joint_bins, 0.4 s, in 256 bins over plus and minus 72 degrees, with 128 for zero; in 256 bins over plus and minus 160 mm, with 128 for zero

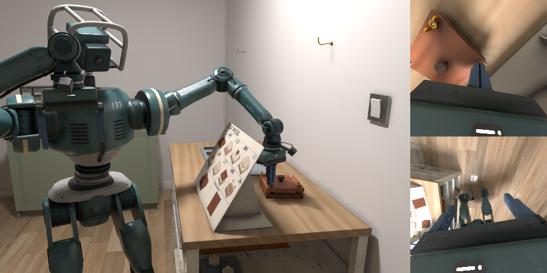R joints 107 32 -70 100 -69 115 -105, 397 -126 334, 0 0 -100, 0 -100 0, 110. L joints -5 114 -31 95 -64 55 -6, 324 573 68, 1 1 -100, 4 -100 -1, 2. Torso joints 367. Base. Camera 1178 -250 516, -83 51 -23, 53 85 0

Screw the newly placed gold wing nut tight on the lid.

128 128 128 128 128 128 128 255 140 121 125 128 119 136 40 0 128 128 128 128
